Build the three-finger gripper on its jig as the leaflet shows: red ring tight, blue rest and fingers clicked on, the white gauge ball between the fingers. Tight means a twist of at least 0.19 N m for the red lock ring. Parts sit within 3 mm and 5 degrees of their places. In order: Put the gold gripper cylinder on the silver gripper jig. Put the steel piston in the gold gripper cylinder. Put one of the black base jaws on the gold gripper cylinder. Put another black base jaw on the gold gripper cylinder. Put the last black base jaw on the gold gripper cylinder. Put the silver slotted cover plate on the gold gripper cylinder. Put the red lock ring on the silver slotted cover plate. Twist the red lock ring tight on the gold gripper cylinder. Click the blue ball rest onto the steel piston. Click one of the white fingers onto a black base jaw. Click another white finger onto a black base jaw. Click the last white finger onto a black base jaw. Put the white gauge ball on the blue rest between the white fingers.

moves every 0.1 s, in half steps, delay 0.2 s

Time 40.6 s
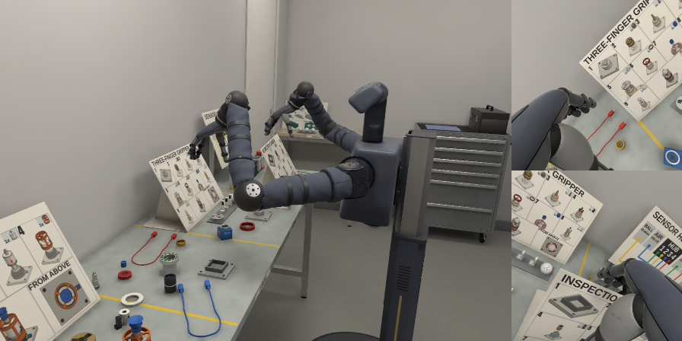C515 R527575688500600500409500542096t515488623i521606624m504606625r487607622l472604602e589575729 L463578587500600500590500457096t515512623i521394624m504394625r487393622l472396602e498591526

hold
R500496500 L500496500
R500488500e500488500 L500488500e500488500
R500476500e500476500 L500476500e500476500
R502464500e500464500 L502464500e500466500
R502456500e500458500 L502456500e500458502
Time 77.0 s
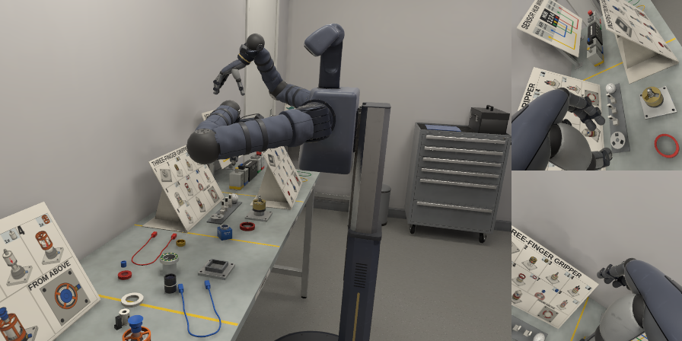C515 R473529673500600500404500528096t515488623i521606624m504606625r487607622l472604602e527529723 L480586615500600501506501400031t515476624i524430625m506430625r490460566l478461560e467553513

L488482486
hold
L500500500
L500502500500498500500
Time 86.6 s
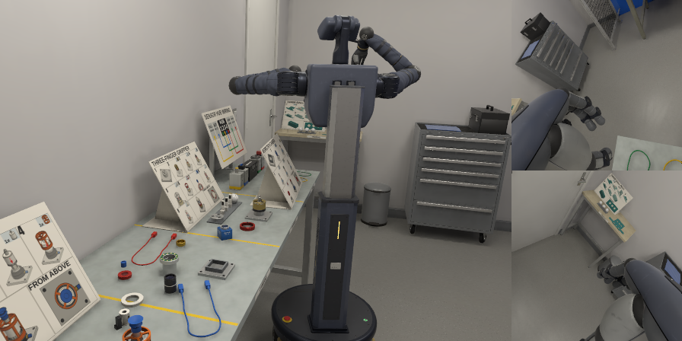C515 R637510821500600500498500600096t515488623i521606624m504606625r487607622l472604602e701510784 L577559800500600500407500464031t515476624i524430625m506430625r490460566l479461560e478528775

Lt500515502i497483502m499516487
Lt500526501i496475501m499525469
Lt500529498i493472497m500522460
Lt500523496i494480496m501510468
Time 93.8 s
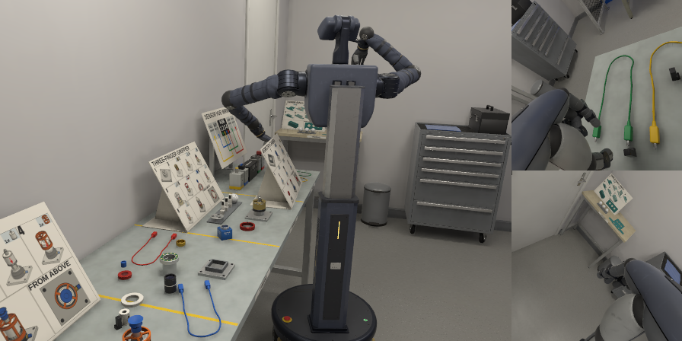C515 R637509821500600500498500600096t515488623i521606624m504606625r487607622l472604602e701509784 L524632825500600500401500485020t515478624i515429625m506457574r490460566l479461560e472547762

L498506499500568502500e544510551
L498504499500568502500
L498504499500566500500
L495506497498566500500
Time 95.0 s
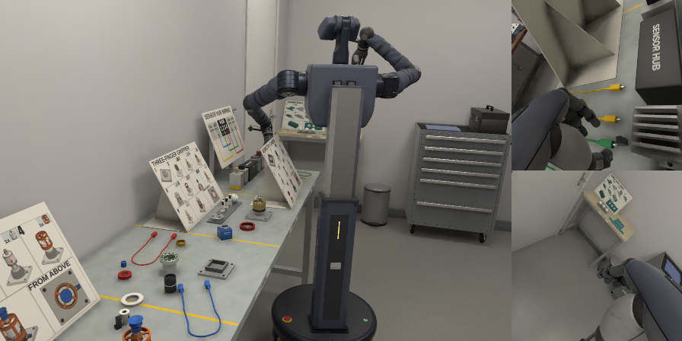C515 R637509821500600500498500600096t515488623i521606624m504606625r487607622l472604602e701509784 L522636823501600500473500596020t515478624i515429625m506457574r490460566l479461560e496551784

L500510498500526500500
L498506499500514500500
hold
hold
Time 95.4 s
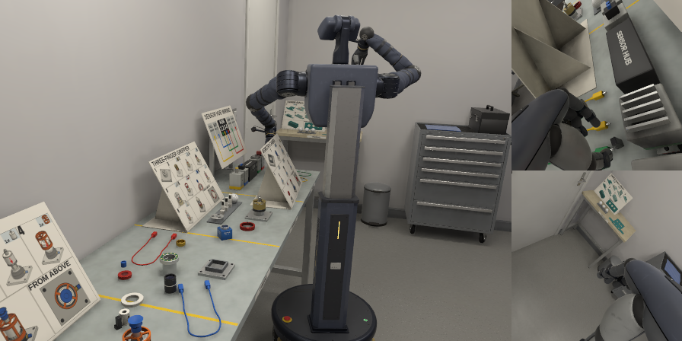C515 R637509821500600500498500600096t515488623i521606624m504606625r487607622l472604602e701510784 L521638822501600500503500600020t515478624i515429625m506457574r490460566l479461560e500551786

L500502500
L502520500500502500500
L502538500
L502542500
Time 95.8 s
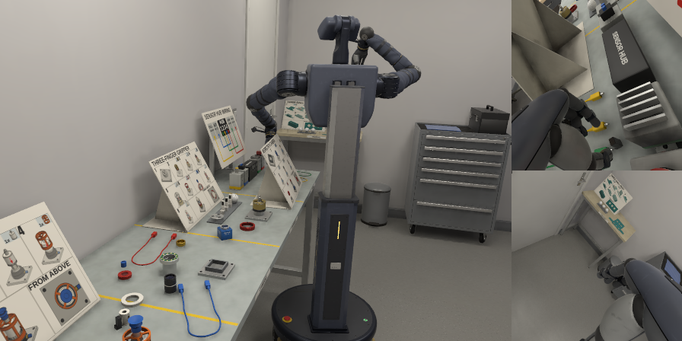C515 R637509821500600500498500600096t515488623i521606624m504606625r487607622l472604602e701509784 L520639823500600500503500600020t515478624i515429625m506457574r490460566l479461560e500551786

L500534500
L500528500
L500522500
L500514498
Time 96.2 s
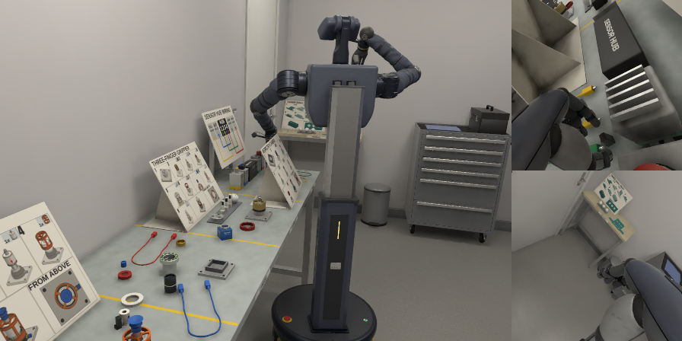C515 R637509821500600500498500600096t515488623i521606624m504606625r487607622l472604602e701509784 L521647822500600500504500600020t515478624i515429625m506457574r490460566l479461560e505556786

hold
hold
hold
Lt500493500i501508500
Lt500489500i501512500
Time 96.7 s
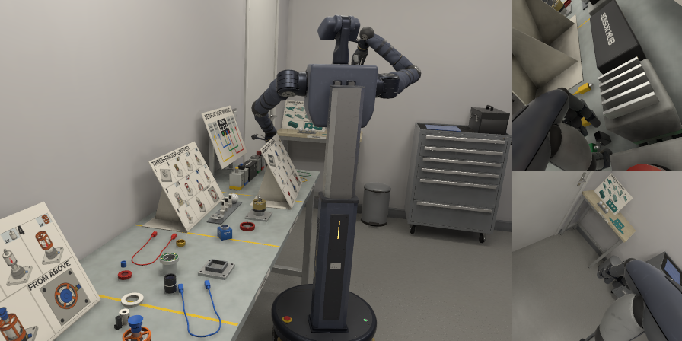C515 R637509821500600500498500600096t515488623i521606624m504606625r487607622l472604602e701509784 L521650822500600500504500600020t515478624i515429625m506457574r490460566l479461560e507558786

Lt500489500i501512500
Lt500490500i500505500
Lt500498500i500505500
Lt500497500i500503500
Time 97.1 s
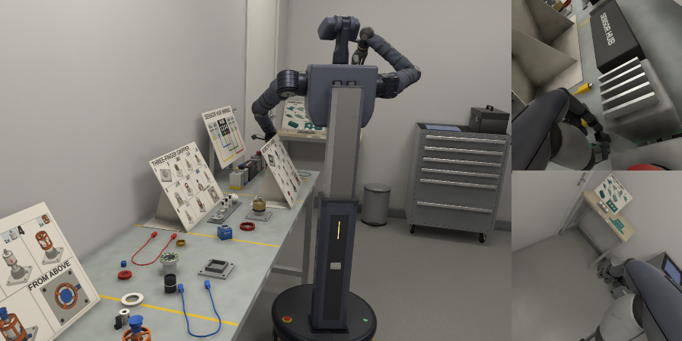C515 R637509821500600500498500600096t515488623i521606624m504606625r487607622l472604602e701510784 L521650822500600500504500600003t515466624i516440626m506457574r490460566l479461560e507558786

L500496500t500499499i501505498
L500492502t500494498i501507497m500500498r500500498l500499498
L500486502t501489496i502511496m500500497r500500497l500500497
L500478500i501509497m500500497l501500497
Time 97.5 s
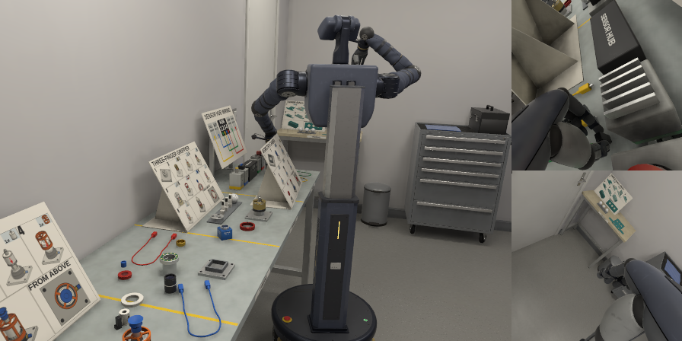C515 R637509821500600500498500600096t515488623i521606624m504606625r487607622l472604602e701510784 L521649822500600500504500600001t515466624i516443625m506457574r490460565l479461559e507557786

L500472498m500500497r500500497l501500497
L500468498i501510497m500500497r500500497
L500472500m500500497l500500498
L500486500m500500497r500500497l500500498
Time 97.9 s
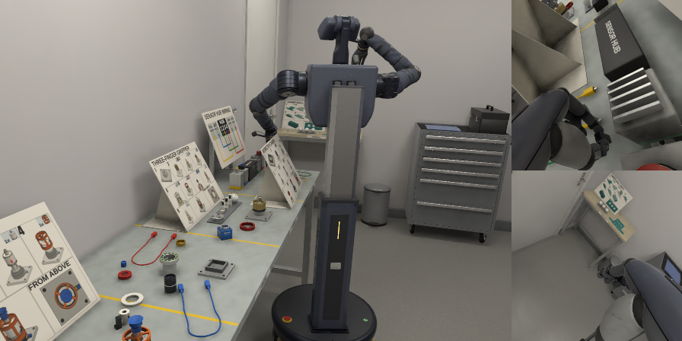C515 R637509821500600500498500600096t515488623i521606624m504606625r487607622l472604602e701510784 L521643822500600500504500600000t515465624i516443625m506456570r490460561l479461556e503554786

hold
Li502510496m500500497r500499497l500499498
hold
Rm500499500
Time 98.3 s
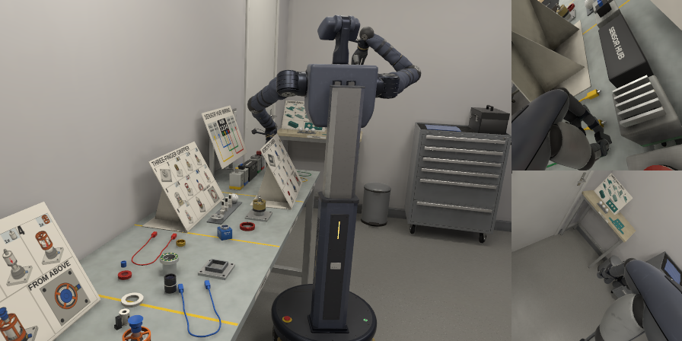C515 R637509821500600500498500600096t515488623i521606624m504606625r487607622l472604602e701510784 L521641823500600500504500600000t515465624i516443625m506456567r491460559l479461554e502553786

Ri498500500m500485500r500492501l500499501 Lm500500497r499499499l500499499
Ri496500500m500453485r500462496l502480507
Ri495500500m501445465r502437471l505448498
Rm502457453r502446450l507437471 Lm500499499r500499499l500499499
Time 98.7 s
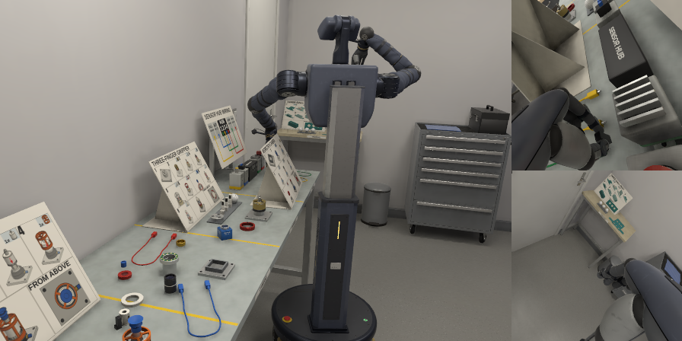C515 R637509821500600500498500600096t515488623i520606624m504597625r487602622l472603603e701510784 L521641822500600500504500600000t515465624i516443625m506456564r490459557l479459552e502553786

Ri498500500m502481463r502472451l505457452
Rr501495472l502486460
Rl500500482
Rr500501497
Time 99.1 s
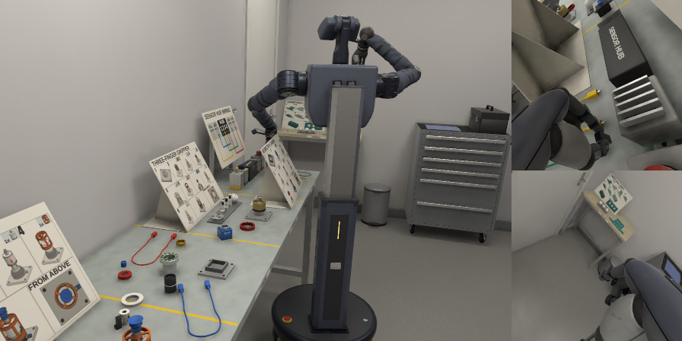C515 R637509821500600500498500600072t515488623i516604624m506544577r489540572l479537570e701510784 L521641822500600500504500600001t515465624i516443625m506455563r490458556l478458551e502553786

R491512496500498500500t500508501i499492501r500500498l501500498e503498497 L503486503500494500500
R477534491500494500500t500512501i500489501e508496492 L509462512500480500500
R459556486500490500500t500513501i500488501e513492486 L519436526500464500500e492468510
R444576481500486500500t500512500i500487500e510494491 L533418541500450500500
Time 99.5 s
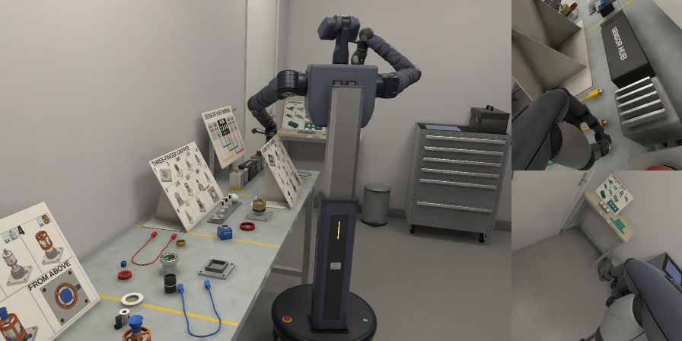C515 R636511821500600500497500600065t515492624i515600625m506543574r490540566l479539560e701509784 L521639823500600500501500600001t515465624i516443625m506455563r490458556l478458551e502553786

R433588478500480500500t500513500i500486500e495508505 L540408552500440500500
R428596477500476502500t500513500i500487500 L545408555500434500500
R426600475500472502500t500513500i500487500 L543408557500432500500
R426602475500468500500t500511500i500489500 L543410557500432500500
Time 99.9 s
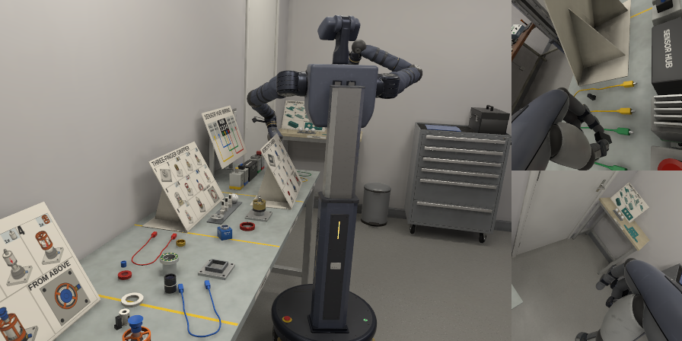C515 R623528817501600500485500599040t515508624i515583625m506543574r490540566l479539560e702509783 L528621832500600500462500593001t515465624i516443625m506455563r490458556l478458551e501546788

R426600475500466500500t500509500i500495500 L543412555500432500500
R427600473500466502500t500498500 L542414551500432500500e488462501
R429602473500464502500t501506499i501491499m500501499r500500499l500501499 L541414549500432500500e486460501
R432602474500462500500t500501500i500498500m500501500r501500500l500501500 L544412551502432500500t502490497r500499499e483462496
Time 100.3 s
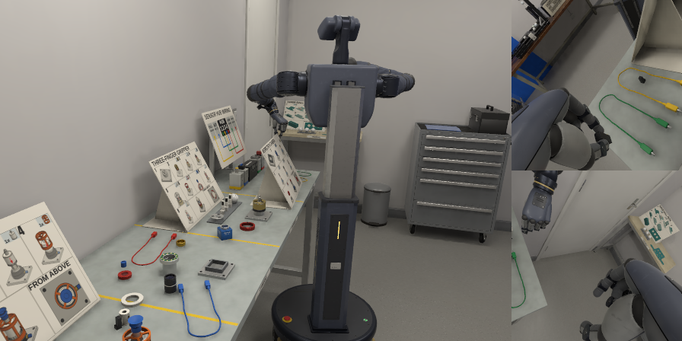C515 R607550812501600500462500592022t515521624i515573625m506543574r490540566l479539560e696520789 L538602844499600500422500562001t515465624i516443625m506455563r490458556l478458551e500539790

R430602474500462500500t500508499i500494499m500500499r500500499 L544410553502432500500e484458496
R430602474500464502500t499500500i499503500m500500501r500500501l500500501 L547408554502432500500
R430602474500464502500 L546412550500440498500
R432602474500464502500 L540422544500454498500
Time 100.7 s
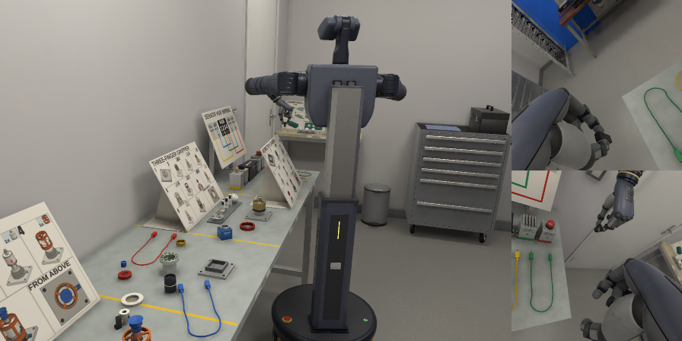C515 R591573806501600500438501578017t515524624i516568625m506544574r490540565l479540559e688533793 L548583856499600500401499516001t516465624i516443625m506455563r490457556l478458551e498530790

R430602476500464502500 L532436535502466500500
R430602476500466500500 L526450529502476500500
R428602475500466500500 L515468519500486500500
R426602475500468502500 L506484507
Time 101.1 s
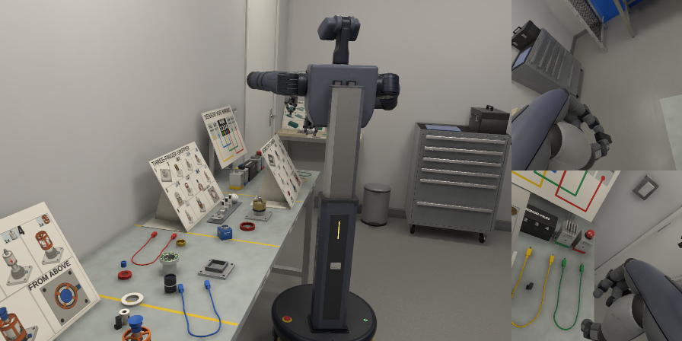C515 R576595801500600500419500559020t515523624i515570625m506544574r490540566l478539560e678546794 L556567865500600500401500484001t516465624i516443625m506455563r490457555l478458551e500522792

R429602479502470501500 L500496500
R431602478502470501500
R440596482500474502500
R453586487500480500500
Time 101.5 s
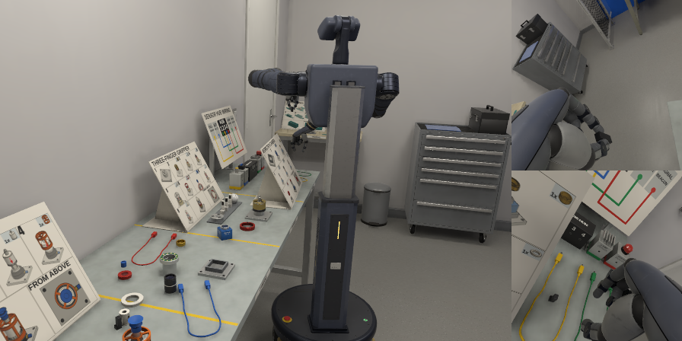C515 R560617795500600500407500538020t515523624i515571625m506544574r490540566l478539560e664556794 L557564866500600500402500480001t516465624i516443625m506455563r490457555l478458551e502520793

R469572493500484500500
R483558498502488501500
R494540500502494501500
R498518499
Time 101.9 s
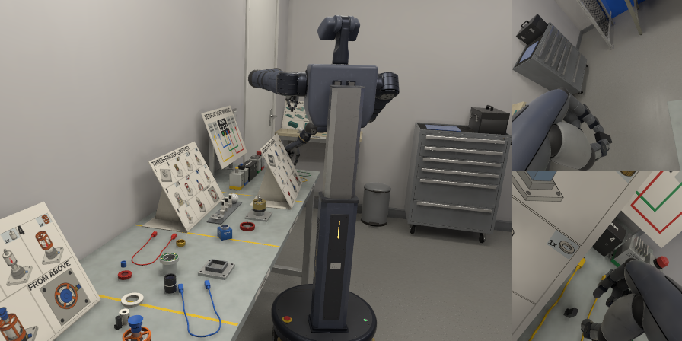C515 R551634792500600500403500523020t515523624i515571625m506544574r490540566l478539560e652563792 L557564866500600500402500480001t516465624i516443625m506455563r490457555l478458551e502520793

hold
hold
hold
R500520500500496500500 L500500500
R500540500498492500500
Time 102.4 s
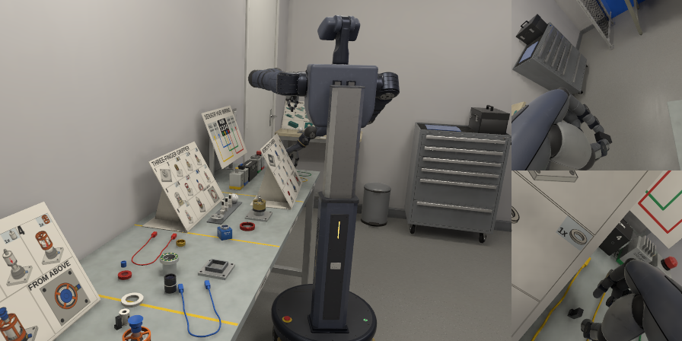C515 R550638792500600500402500521020t515523624i515571625m506544574r490540566l478539560e650565791 L557564866500600500402500480001t516465624i516443625m506455563r490457555l478458551e502520793

R500542500498494500500
R500534500
R500528500
R502522500
